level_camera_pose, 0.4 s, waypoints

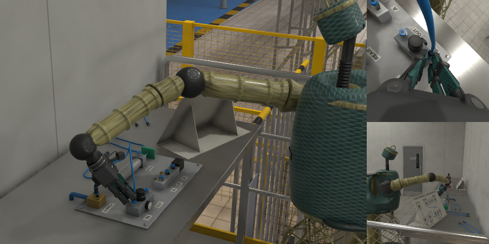R -163 954 1578, 59 80 6, 11 0 -99, 13. Base. Camera 1036, 1 40 92, 100 -3 0
R459738645559580506511500401013 B500500500

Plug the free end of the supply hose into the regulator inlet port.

R459742645558581506511500401000
